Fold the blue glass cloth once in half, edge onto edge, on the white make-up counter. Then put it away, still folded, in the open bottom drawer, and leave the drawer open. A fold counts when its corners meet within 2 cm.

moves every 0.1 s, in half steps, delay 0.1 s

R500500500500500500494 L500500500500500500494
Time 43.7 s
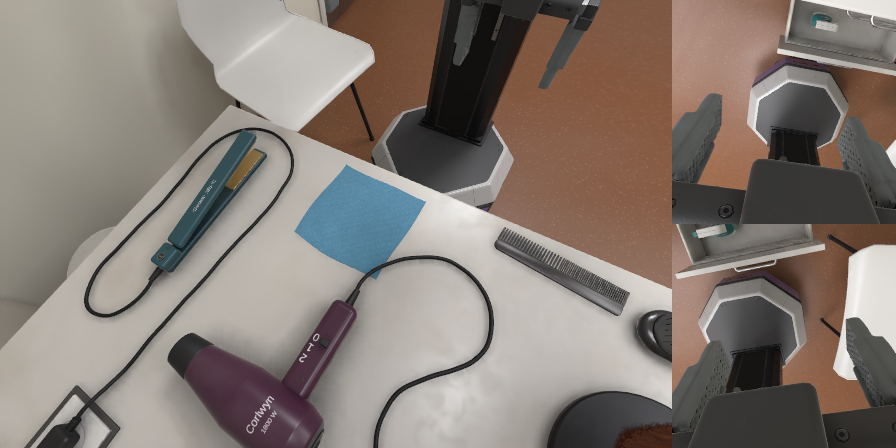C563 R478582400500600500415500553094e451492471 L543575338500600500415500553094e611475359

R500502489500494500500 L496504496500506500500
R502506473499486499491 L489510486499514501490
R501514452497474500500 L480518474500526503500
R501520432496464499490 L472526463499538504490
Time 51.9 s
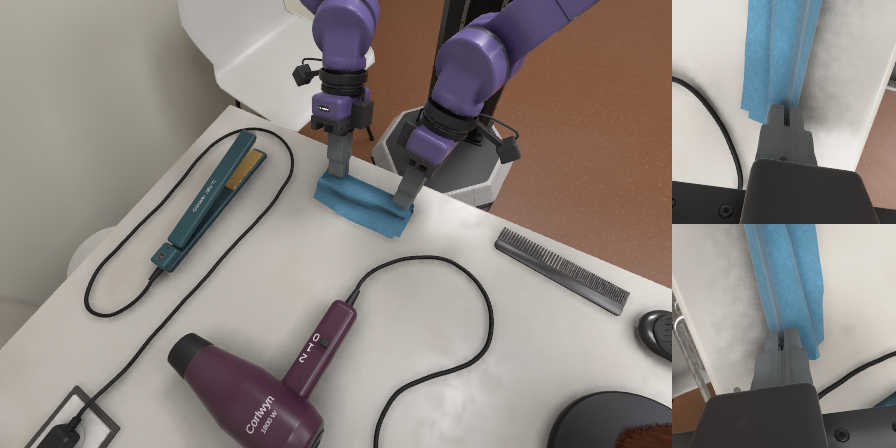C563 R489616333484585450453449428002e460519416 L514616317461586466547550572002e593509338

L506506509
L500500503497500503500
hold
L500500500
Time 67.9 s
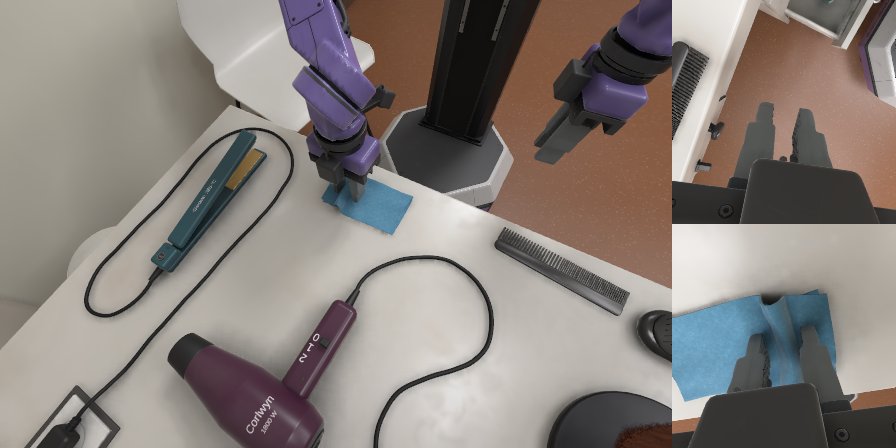C563 R492620325500600500416500555027e479533402 L564603326479598492529514595018e637495346

hold
hold
R501506501501498499493
R503506503
hold
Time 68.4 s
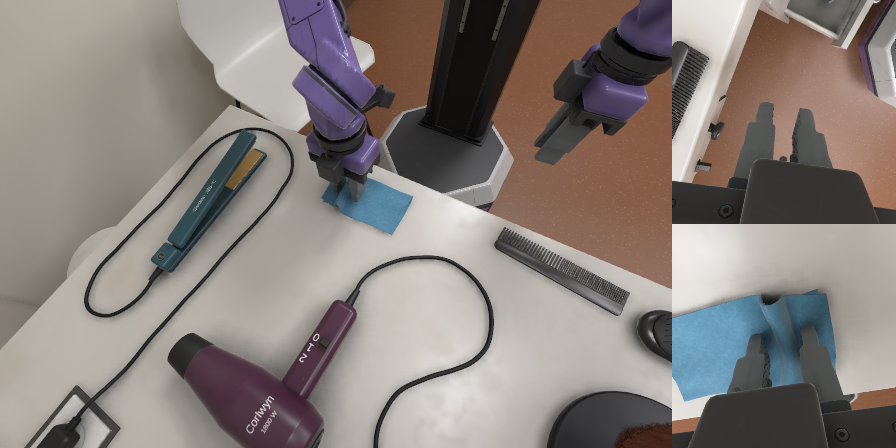C563 R492620326500600500416500555020e479533402 L564603326479598492529514595018e637495346

R503506503500500500500
hold
R501506501500500500493
R501506504
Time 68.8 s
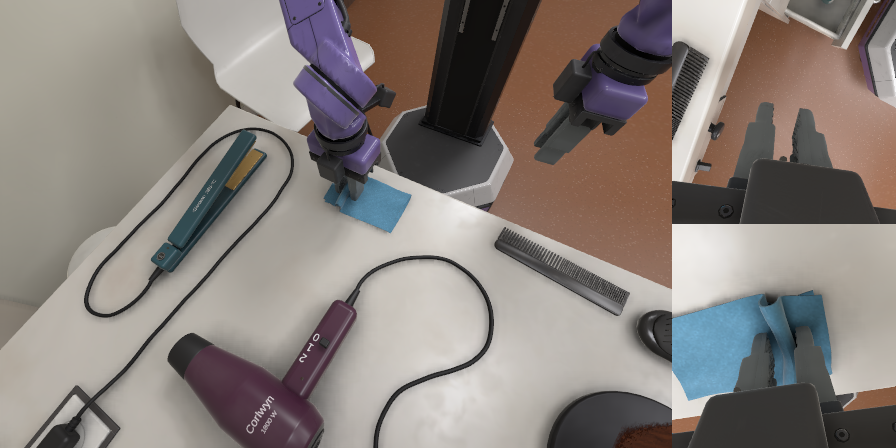C563 R492620326500600500416500554013e479532402 L564603326479598492529514595018e637495346

hold
hold
hold
hold
R501506501501500499495
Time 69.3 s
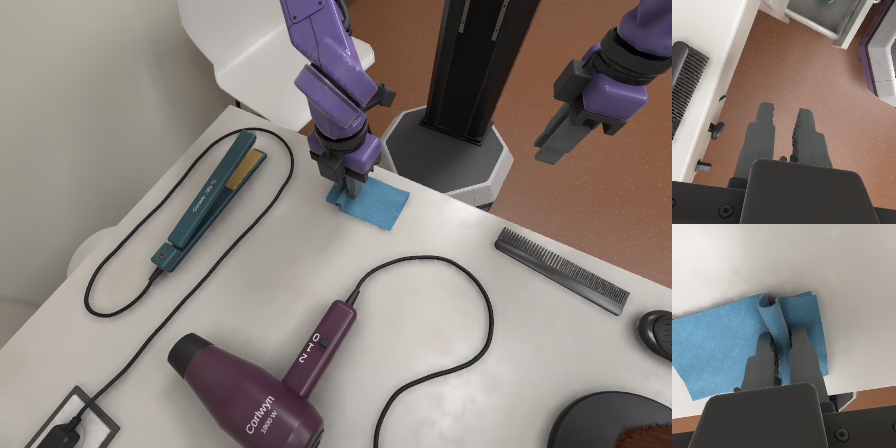C563 R492620326500600500416500554013e478532402 L564603326479598492529514595018e637495346

hold
hold
hold
R501506501500500500500
R503506503500500500495
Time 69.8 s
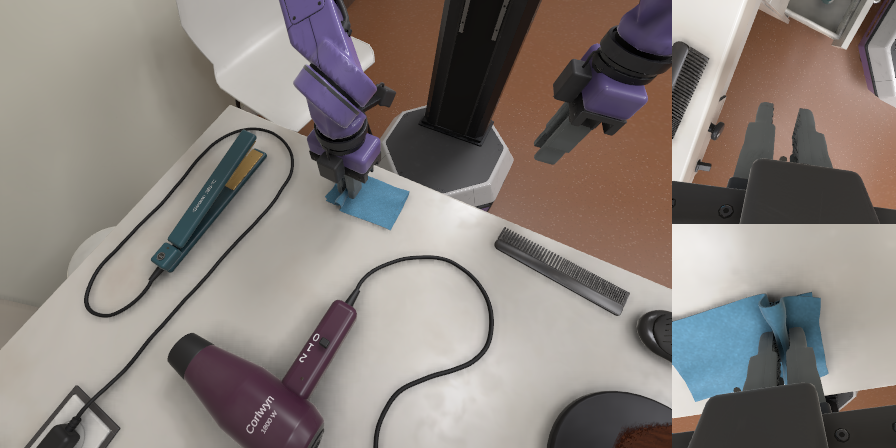C563 R492620326500600500416500554010e479532402 L564603326479598492529514595018e637495346

R503506503500500500495
hold
hold
hold
hold
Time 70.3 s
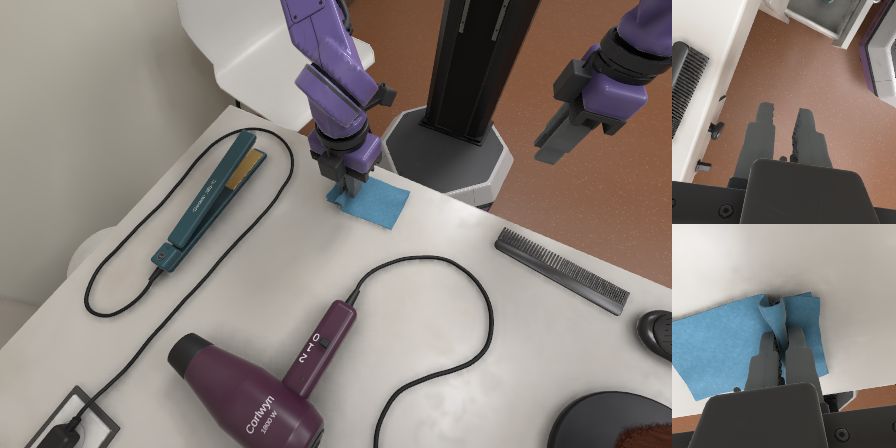C563 R492620326500600500416500554009e478532402 L564603326479598492529514595018e637495346

R500504500500500500510
R500504500500500500516
R497502497
R497502497501500499512
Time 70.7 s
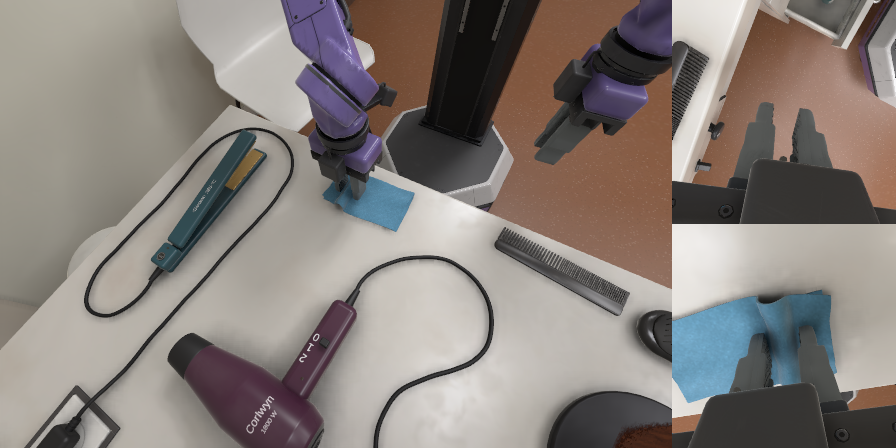C563 R492620326500600500416500554025e478532402 L564603326479598492529514595018e637495346

R496504496
R496504496500500500512
hold
R497502497
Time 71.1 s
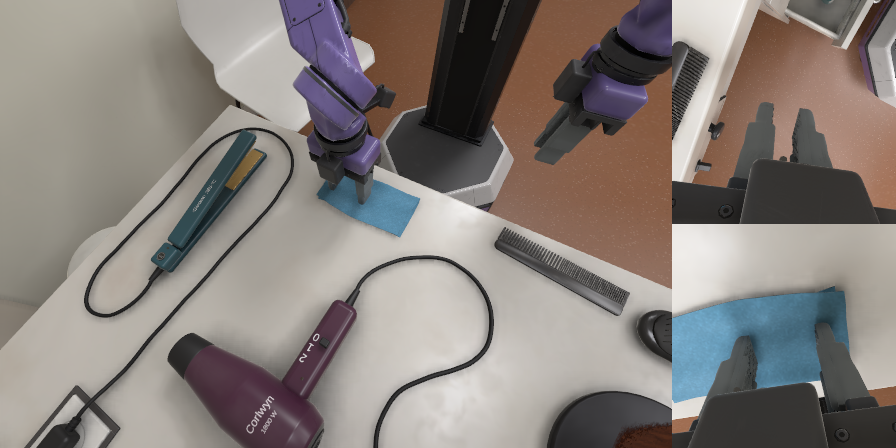C563 R492620326500600500416500554048e479533402 L564603326479598492529514595018e637495346

R497502497
R497498497
R499488499
R497478500e490492504
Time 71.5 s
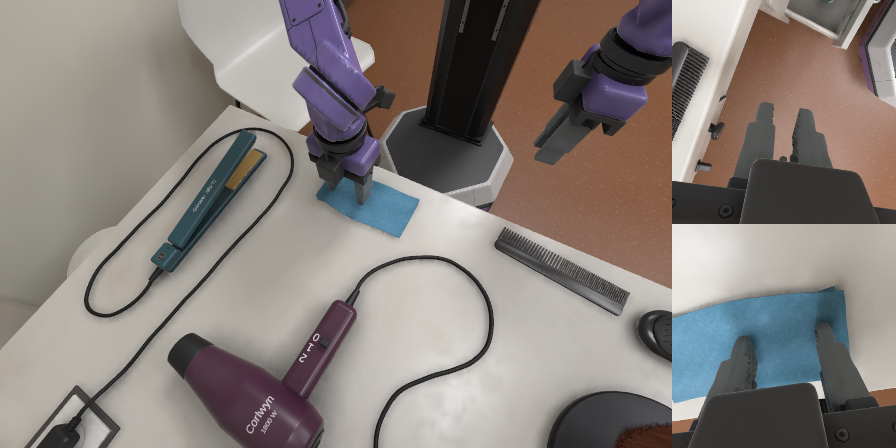C563 R492620325500600500416500554048e479533402 L564603325479598492529513595018e637495346

R494478503
R491488506
R493504507
R496514504
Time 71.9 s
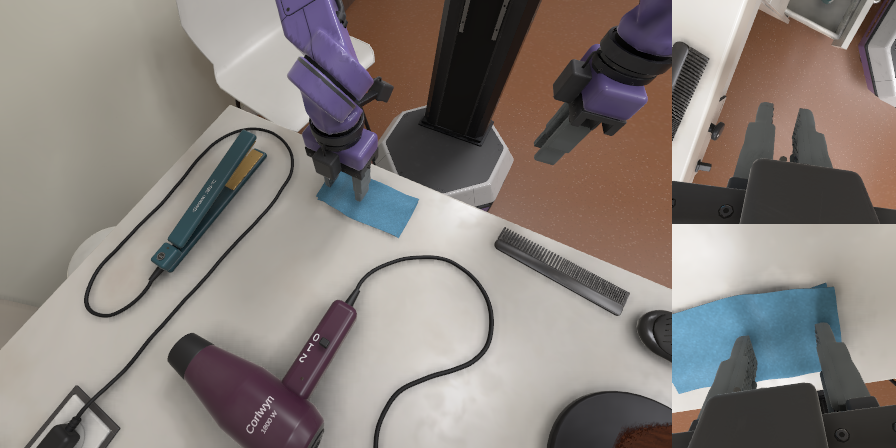C563 R491617326500600500416500554049e478531403 L564603325479598492529514595018e637495345

R497522503
R500522500
R500516500
R500508500
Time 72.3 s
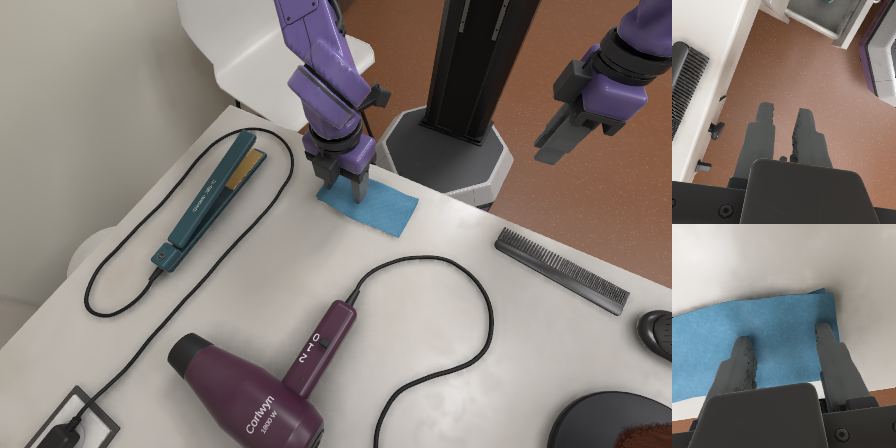C563 R490620326500600500416500554049e478533403 L564603325479598492529513595018e637495345

hold
R500506500500500497492
hold
R501506501
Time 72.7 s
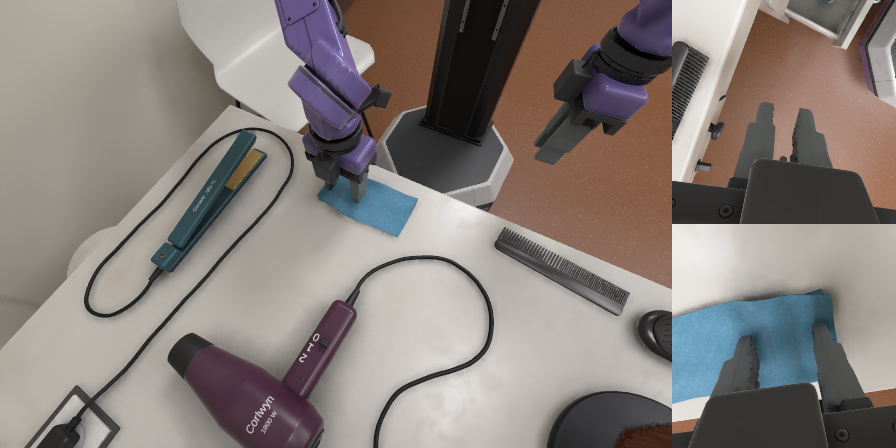C563 R490620326500600500416500555041e478533403 L564603326479598492529514595018e637495345

R501508501500500500500
R501508501500500500493
hold
R503506503500500500493
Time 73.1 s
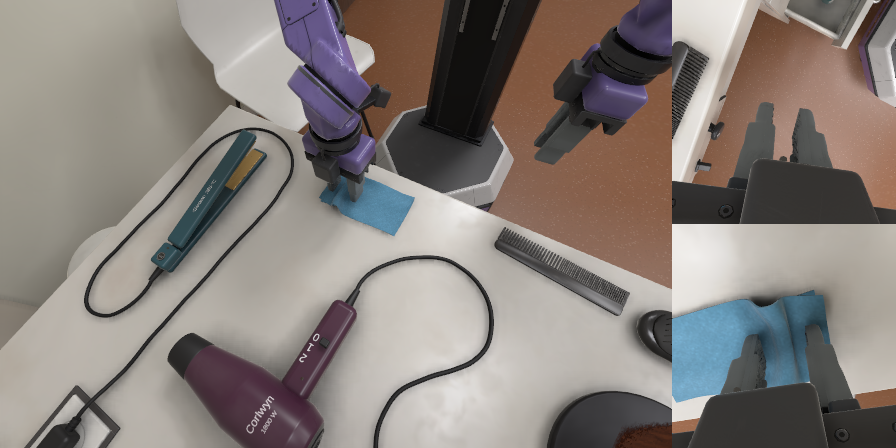C563 R490620326499600500416500555034e478533403 L564603326479598492529514595018e637495345

hold
R504508504
hold
R503506503500500497500
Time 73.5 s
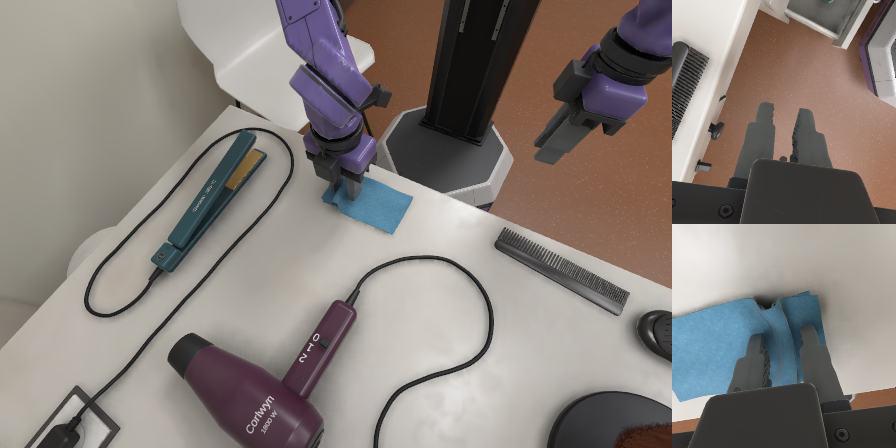C563 R490620326499600500416499555027e478533403 L564603326479598492529514595018e637495345

R500506503500500497493
R500508503
hold
hold
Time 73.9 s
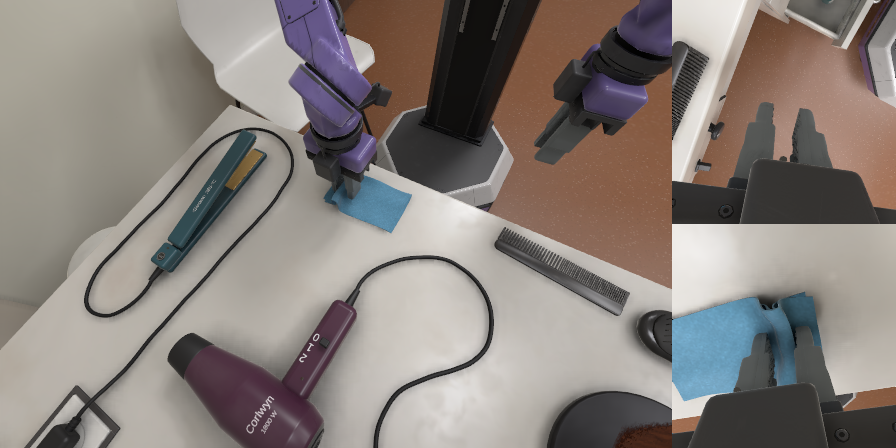C563 R491620327500600500416500555020e477532403 L564603326479598492529514595018e637495345

R503508503500500500493
hold
R503508503
hold
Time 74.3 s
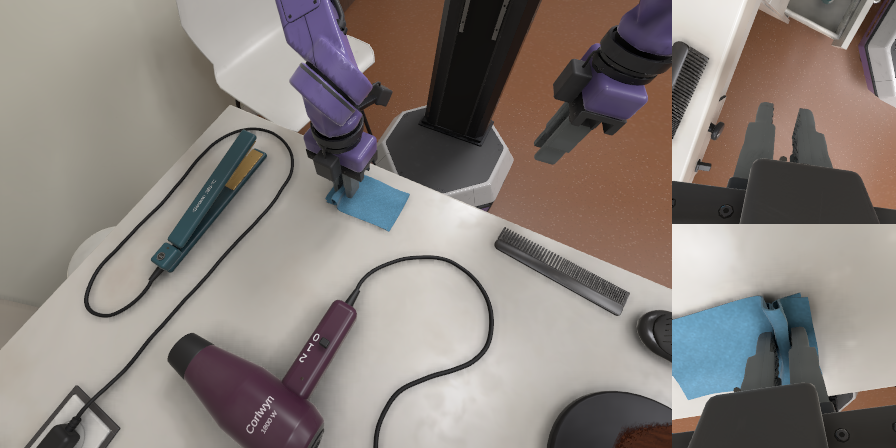C563 R491620327500600499416500555013e477532403 L564603326479598492529514595018e637495345

R503508503501500499495
hold
R503508503
hold
hold
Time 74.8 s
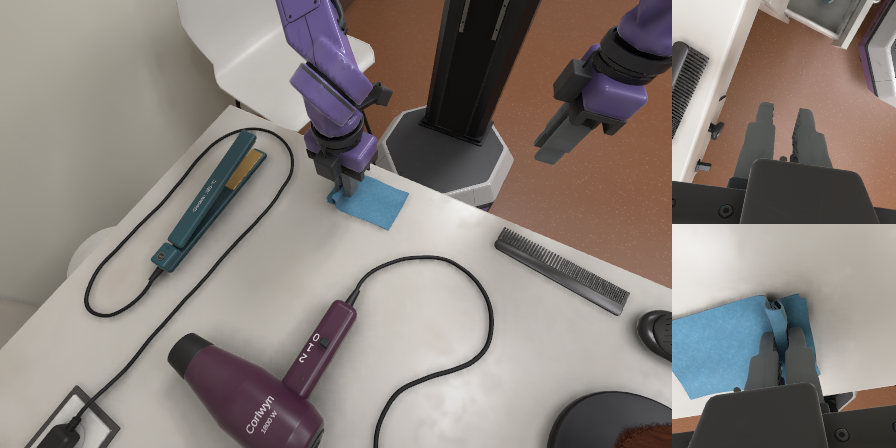C563 R491620327500600500416500555009e477532403 L564603326479598492529514595018e637495345

R501508504
hold
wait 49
R506490500500498500500
R509474497
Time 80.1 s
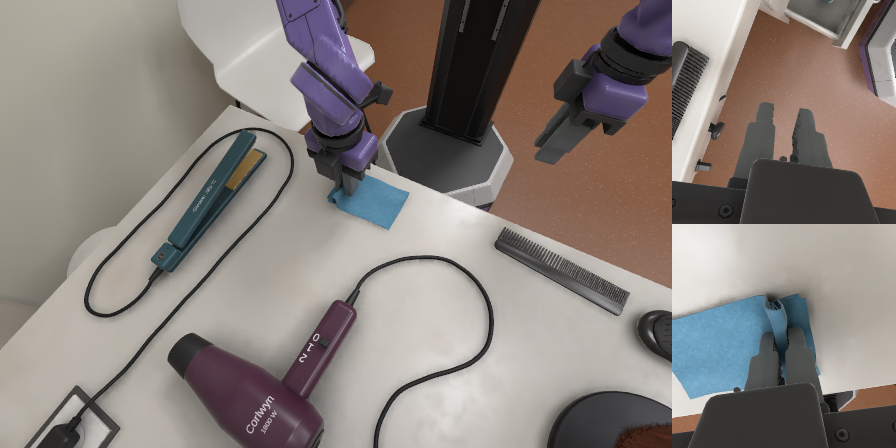C563 R491620327500600500416500555009e477532403 L564603326479598492529514595018e637495345

R511458494500496500500
R511452494
R510464496
hold
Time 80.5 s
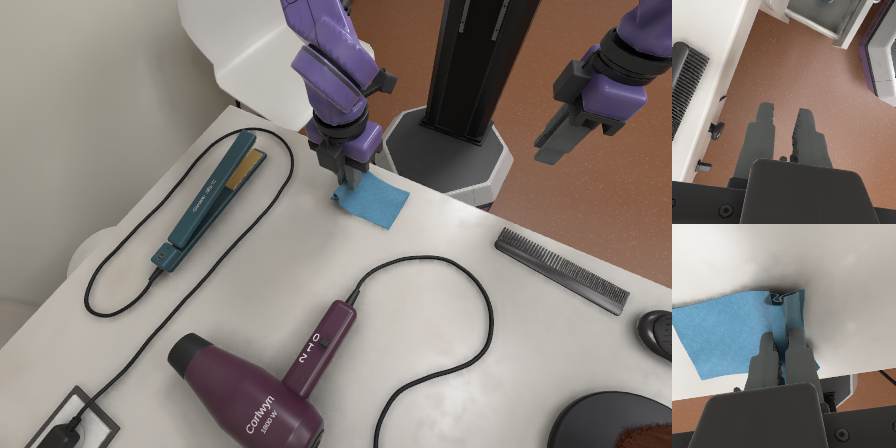C563 R493614327500600500415500553009e477528403 L564603325479598492529513595018e637495345

hold
hold
hold
hold
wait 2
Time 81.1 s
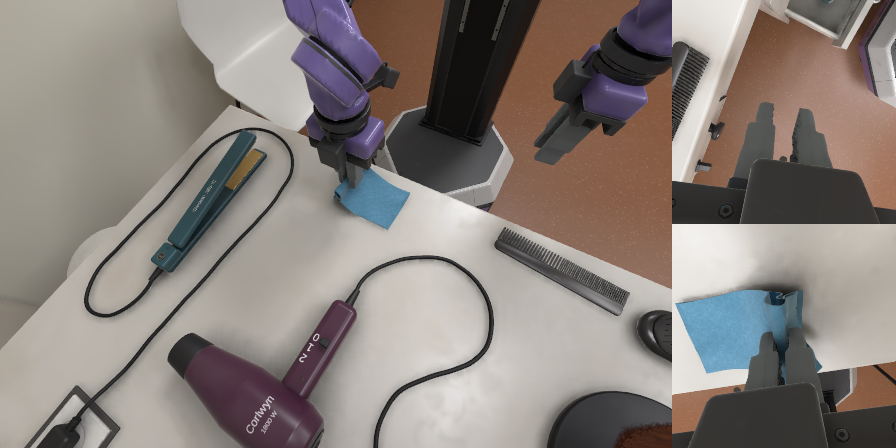C563 R493612326500600500415500553009e477527403 L564603325479598492529514595018e637495345

R510480493500496500500
R521456488500490500500e510490496
R530432485500482500500
R530424490500476500500
R524420499500466500500
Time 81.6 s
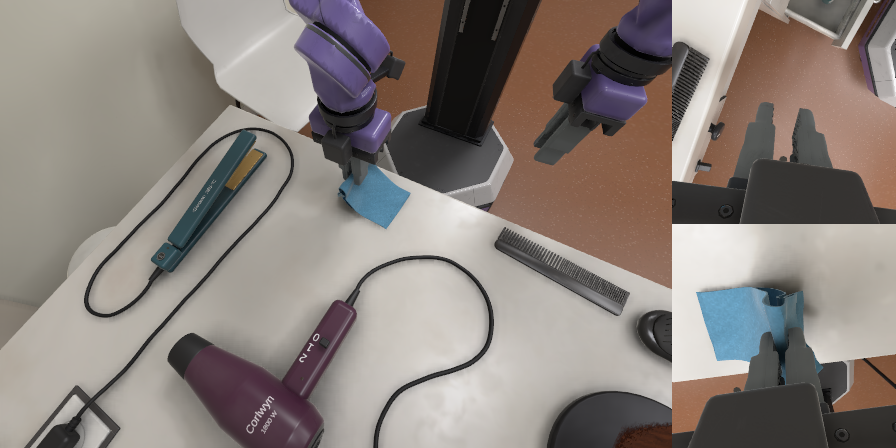C563 R496607325500600500413500549009e479526403 L564603325480598492529513595018e637495345

R518418507500458500500
R511422514500454500500
R507428518501454499500e481468518
R505440517501462499500e483476517
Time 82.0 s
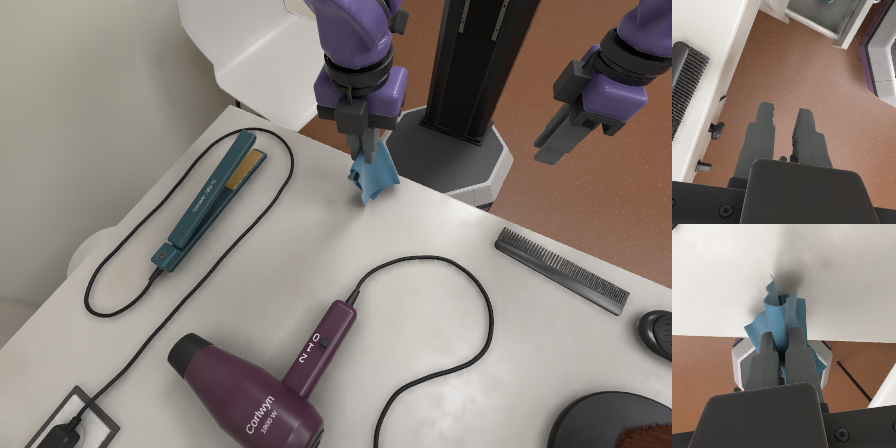C563 R499593325500600499404500529009e478518404 L564603325479598492529513595018e637495345

R504454513501470499500e487484513
R503472509501482501500e493490507
Re499496501
hold
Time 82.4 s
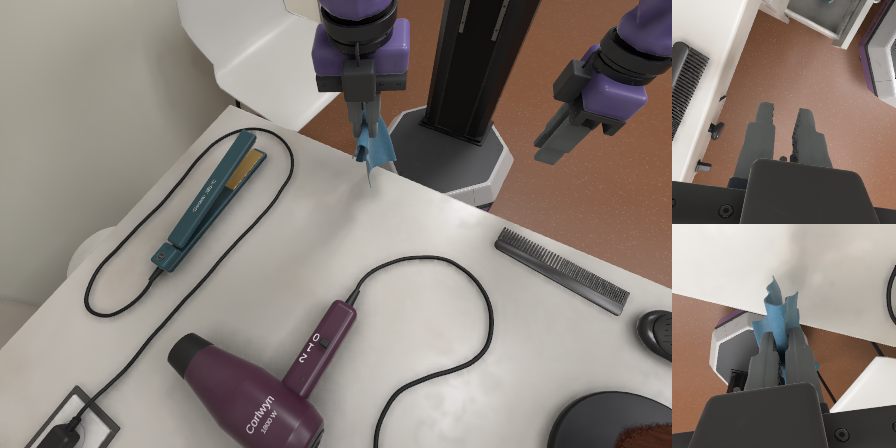C563 R500584327500600500400500509009e475515407 L564603325479598492529513595018e637495346

hold
hold
hold
hold
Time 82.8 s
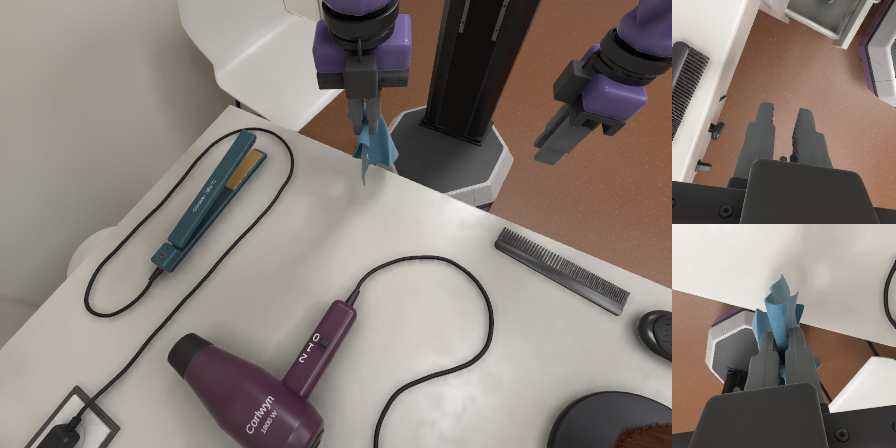C563 R500584328500600500400500509009e476515407 L564603325479598492529513595018e637495346

hold
hold
hold
hold
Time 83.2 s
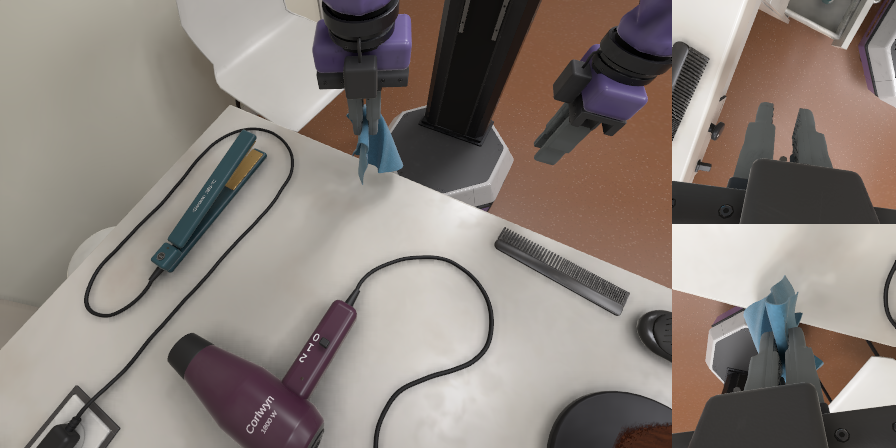C563 R500584328500600500400500509009e476515407 L564603325479598492529513595018e637495346

hold
hold
hold
hold
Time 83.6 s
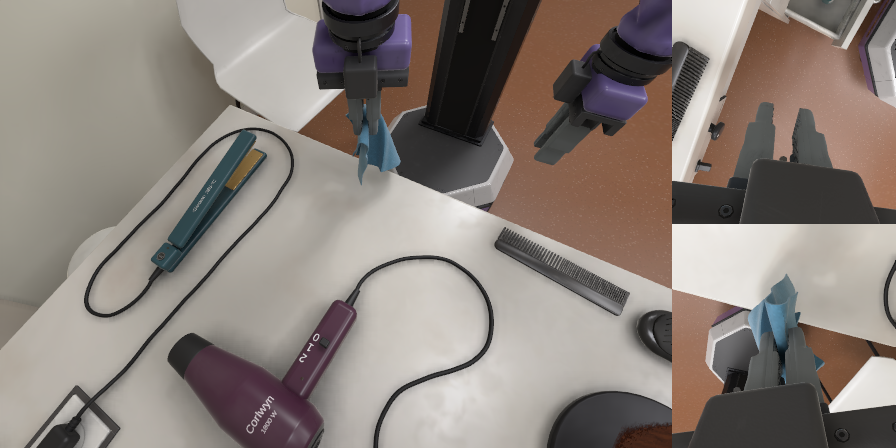C563 R500584328500600500400500509009e476515407 L564603325479598492529513595018e637495346

hold
hold
hold
R499496501500492500500 L489486497504502507503
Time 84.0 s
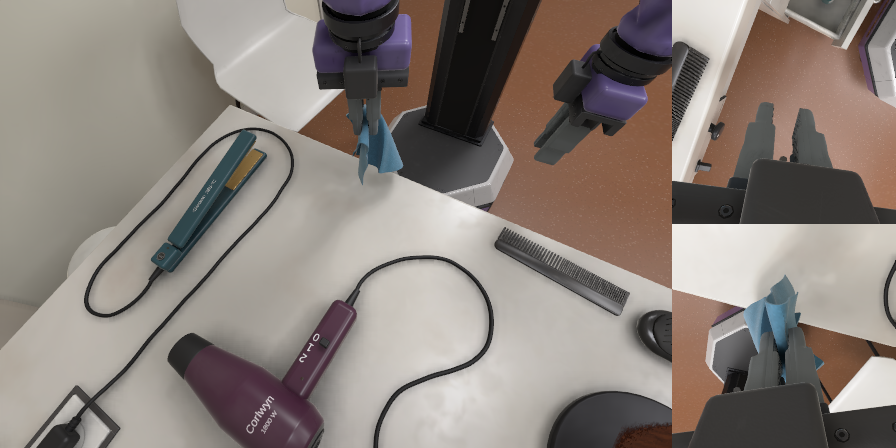C563 R500584328500600500400500509009e476515407 L564603325479598492529513595018e637495346

R494490503500482500500 L475472491510506516506
R491484506500470500500 L461454485515510524500
R489480506500462500500 L452444480519512531504
R489478506500456500500 L444438480524514536500
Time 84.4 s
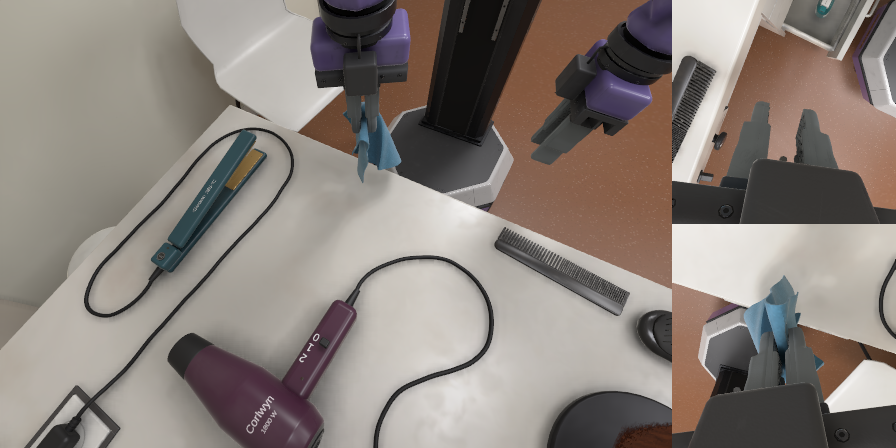C563 R499582328500600500400500498009e474514407 L559598324471596499531511594028e644501345

R487476507500454500500 L437436478524514538504
R487476507500452500500 L431442481525516540500
R486476508500452500500e483504508 L425448481524516541503
R487476507501452499500 L420458486525516540500
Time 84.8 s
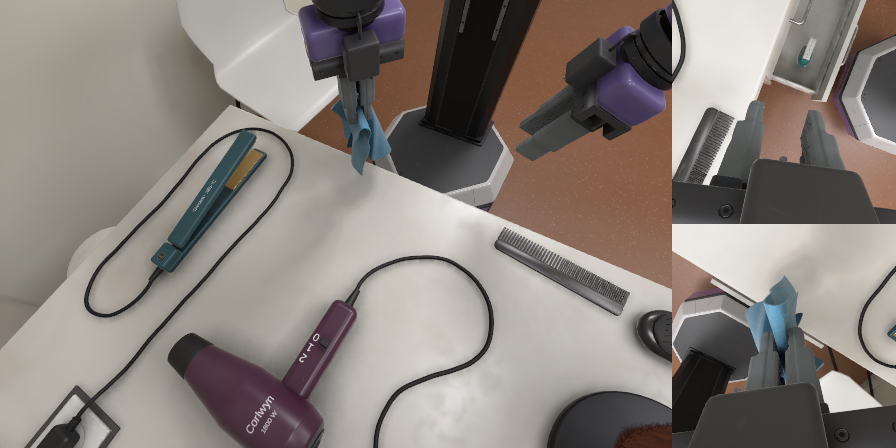C563 R497578329500600500404500471009e472514409 L549588321452586515537505593035e647510342

R487476507501454499500 L415466488524514538504
R486476506500454500500 L412472491524514538500
R487476507500454500500 L411476492524514538504
R487474507500452500500 L411478492524514538500
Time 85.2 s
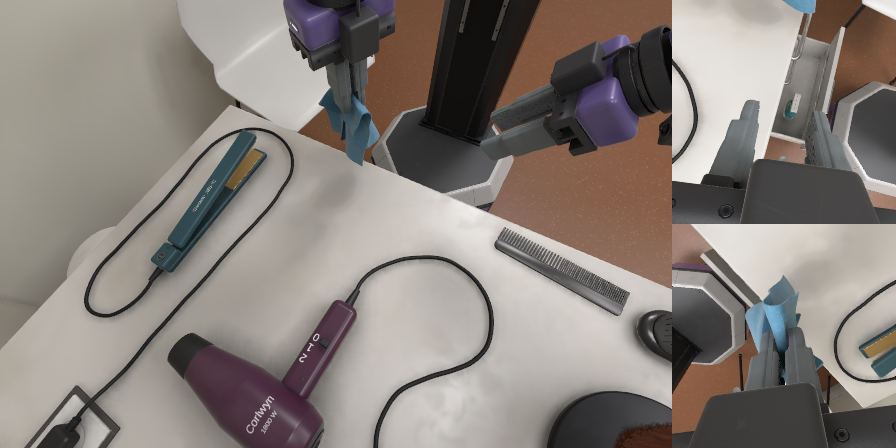C563 R495574330500600500416500446009e470514411 L535582318437571531545501589043e640517337

R487476507500452500500 L412480493522512537500
R487476507500454500500e489506506 L425484495519510534500
R487478507500456500500 L441486497515508527500
R489480506500464500500 L463492500
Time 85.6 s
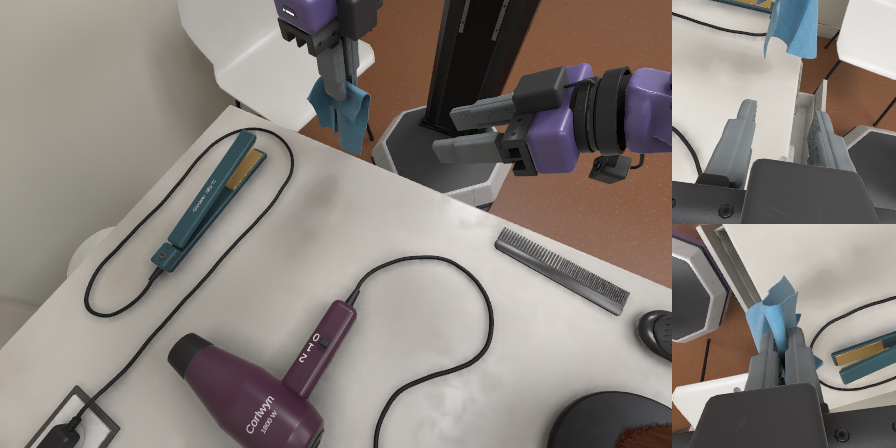C563 R493571331500600500431500427009e468514412 L522579317428554543551500586043e632524333

R491484506501472501500 L482496501504502507503
R496490504501482501500
L499500501501500501500
hold
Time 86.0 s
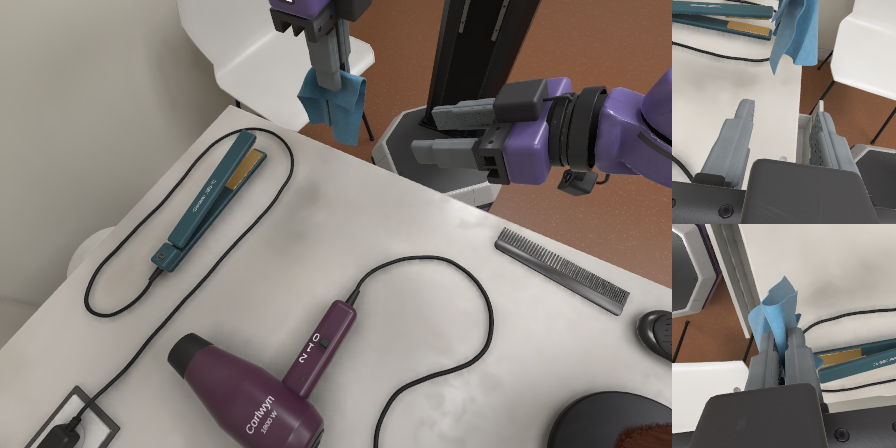C563 R491568332500600500447500415009e467514412 L518578317425547546553500585046e628527332

hold
hold
R500500500
hold
